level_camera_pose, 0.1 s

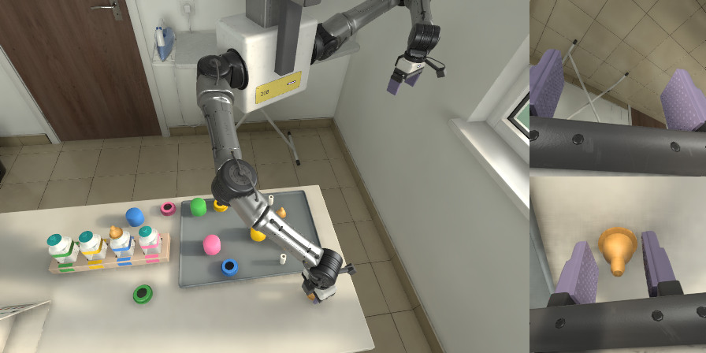R 200 913 333, 0 100 0, 48 0 -88, 44. L 521 571 946, 0 100 0, -80 0 -60, 94. Base. Camera 940, 4 76 65, 100 -5 0
R550728333500600500548500412044 L630643487500600500420500440094 B500500500

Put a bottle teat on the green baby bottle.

R550731333500600500548500412019 L630643486
